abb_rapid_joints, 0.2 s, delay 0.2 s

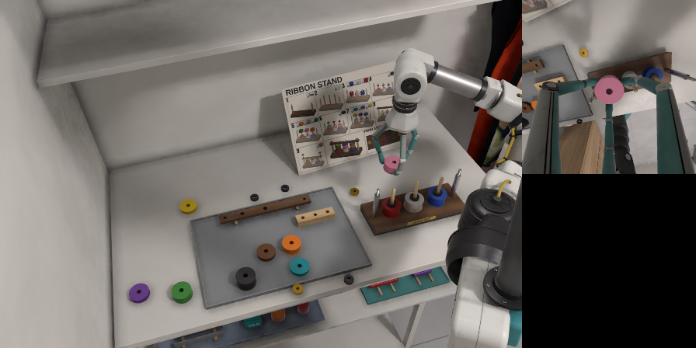R joints 97 105 -67 117 -79 110 19, 304 -473 186, 1 1 -100, -100 9 0, 49, tips 0 -30 199, 27 16 199, -27 16 199. Torso joints 253. Base. Camera 182 555 1133, 34 -63 -70, -90 -42 -7
MoveAbsJ [96.9,104.7,-67.1,117.0,-79.3,109.7,19.3], vmax, fine, tool0;
g_MoveTo 48.9;
Set_thumb [0.0,-30.3,198.6];
Set_index [26.9,16.0,199.0];
Set_middle [-26.7,15.7,199.1];
Set_torso [253.5];
Set_base [0.0,0.0,0.0];

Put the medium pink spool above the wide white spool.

MoveAbsJ [96.9,104.3,-66.9,117.2,-79.5,110.1,19.8], vmax, fine, tool0;
g_MoveTo 33.6;
Set_thumb [0.0,-16.4,195.6];
Set_index [8.0,4.9,193.9];
Set_middle [-8.7,5.6,194.1];
Set_base [-2.3,-1.9,-1.8];
